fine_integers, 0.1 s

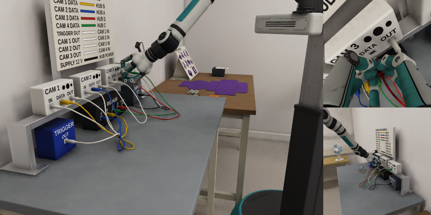R 349 778 180, 56 57 -61, -43 -43 -80, 15, tips 0 -12 140, 9 -3 140, 13 9 142, -16 10 143, -8 -2 138. Base. Camera -789 1200 401, 84 -45 -29, -47 -88 0
34865,77800,17997,-20831,8624,-4237,1487,0,-1225,14047,934,-344,14004,1295,850,14236,-1582,972,14261,-756,-233,13826,0,0,0

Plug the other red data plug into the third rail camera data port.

35059,77866,17752,-21092,8735,-4134,22,0,-929,13874,278,-72,13488,142,173,13490,-124,224,13408,-414,-108,13568,5,2,0
